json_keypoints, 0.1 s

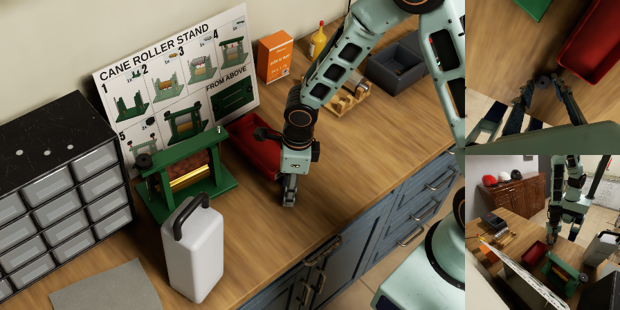R 421 10 856, 0 0 -100, 67 -74 0, 45. Base. Camera -9 615 1876, 45 -44 -77, -68 -73 1
{"arm": {"points": [421.2, 10.0, 975.8, 399.0, 34.6, 855.9, 442.8, -14.0, 855.7]}, "base": [0.0, 0.0, 0.000]}

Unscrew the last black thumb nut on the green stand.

{"arm": {"points": [421.4, 10.1, 989.8, 399.1, 34.6, 869.9, 442.8, -14.1, 869.7]}}
